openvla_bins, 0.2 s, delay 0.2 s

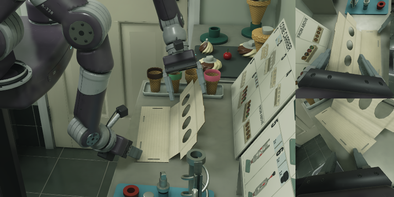R -53 147 1243, 45 31 84, 81 27 -53, 53. L 119 -15 1302, 21 97 -11, -95 23 22, 86. Base. Camera 777, -3 -86 -51

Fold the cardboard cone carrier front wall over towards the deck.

128 128 128 128 128 128 143 102 124 129 128 131 123 220 128 128 128
